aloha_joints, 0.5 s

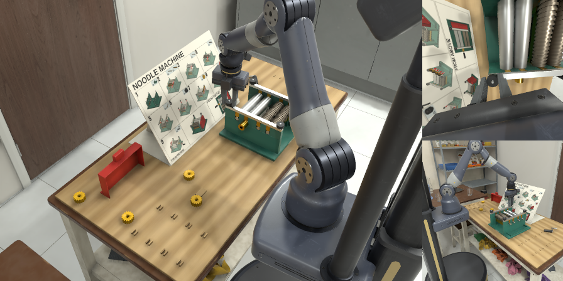R joints 35 43 83 0 54 49, 453 -276 903, 0 0 -100, -99 -11 0, 25. Torso joints 505. Base. Camera -36 744 1791, 35 -64 -69, -87 -49 1
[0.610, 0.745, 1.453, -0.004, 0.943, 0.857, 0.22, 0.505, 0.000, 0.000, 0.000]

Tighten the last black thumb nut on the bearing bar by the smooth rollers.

[0.609, 0.745, 1.452, -0.003, 0.947, 1.650, 0.00, 0.505, 0.000, 0.000, 0.000]
